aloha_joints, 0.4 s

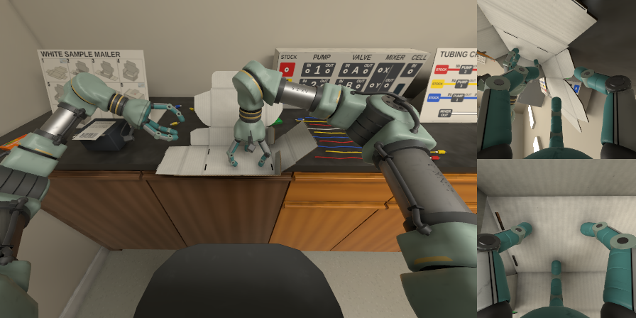R joints 97 16 -83 90 -125 121 153, 498 -29 17, 1 0 -100, 50 87 1, 80, tips 0 -48 146, 41 24 146, -42 24 146. L joints 73 48 -48 78 -94 100 59, 572 217 82, 12 -81 -57, 54 53 -65, 59, tips 0 38 147, 32 -19 147, -32 -19 147. Torso joints 294. Base. Head 0 43. Camera 104 2 379, 73 0 -68, 0 -100 0
[1.275, 0.836, -0.832, 1.359, -1.639, 1.749, 1.037, 0.42, 0.000, 0.038, 0.147, 0.032, -0.019, 0.147, -0.032, -0.019, 0.147, 1.690, 0.282, -1.456, 1.578, -2.185, 2.115, 2.678, 0.56, 0.000, -0.048, 0.146, 0.041, 0.024, 0.146, -0.042, 0.024, 0.146, 0.294, 0.000, 0.000, 0.000, 0.000, 0.751]

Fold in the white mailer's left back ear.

[1.231, 0.758, -0.822, 1.193, -1.590, 1.720, 0.898, 0.42, 0.000, 0.038, 0.147, 0.032, -0.018, 0.147, -0.032, -0.019, 0.147, 1.661, 0.283, -1.467, 1.585, -2.199, 2.096, 2.688, 0.58, 0.000, -0.049, 0.147, 0.043, 0.024, 0.147, -0.042, 0.025, 0.148, 0.293, 0.000, 0.000, 0.000, 0.000, 0.751]
